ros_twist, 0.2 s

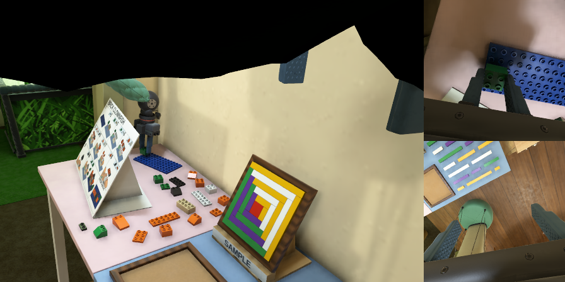R 599 -433 618, 0 0 -100, 0 -100 0, 110. L 697 779 40, -8 -5 -100, 55 -84 0, 30. Base. Camera 423 -633 672, 35 86 -38, 93 -35 6

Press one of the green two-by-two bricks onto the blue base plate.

right_twist: {linear: {x: 0.000, y: 0.000, z: 0.000}, angular: {x: 0.00, y: 0.00, z: 0.00}}
right_gripper: {position: 0.110}
left_twist: {linear: {x: -0.025, y: -0.002, z: -0.035}, angular: {x: 0.00, y: 0.00, z: 0.00}}
left_gripper: {position: 0.020}
cmd_vel: {linear: {x: 0.000, y: 0.000}, angular: {z: 0.00}}
